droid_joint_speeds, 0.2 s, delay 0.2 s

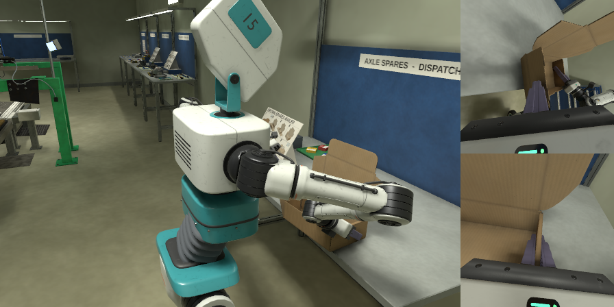R joints 80 33 -123 119 3 -75 113, 511 -115 28, 81 8 -58, 11 -99 1, 9. L joints 85 84 -104 123 117 -31 29, 419 189 132, 33 -71 -62, 8 -64 77, 0. Torso joints 362. Base. Camera -296 -893 700, 36 87 -34, 92 -39 0

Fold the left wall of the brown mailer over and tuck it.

[0.00, 0.00, 0.00, 0.00, 0.00, 0.00, 0.00, 0.99, 0.04, -0.43, -0.31, -0.09, -1.31, 0.60, 1.29, 0.54, -0.001, 0.000, 0.000, 0.00]
